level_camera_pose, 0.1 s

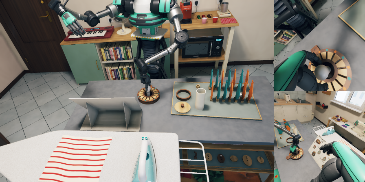R -422 425 1204, 38 90 18, 45 -1 -89, 96, tips 15 -12 123, 21 106 124, 4 106 125, -13 107 122, -28 104 102. L -34 892 1105, -7 93 -37, -17 -38 -91, 57, tips 15 -11 125, 23 -82 125, 7 -83 125, -10 -41 66, -21 -40 59. Base. Camera 1764, -8 63 77, 99 13 0
R394606551538590518545499411096t500500500i500500500m500500500r500500500l500500500 L491723526493593463483462409057t500500500i500500500m500500500r500500500l500500500 B500500500

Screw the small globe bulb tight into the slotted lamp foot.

L491723526512593464530462412057l500501501
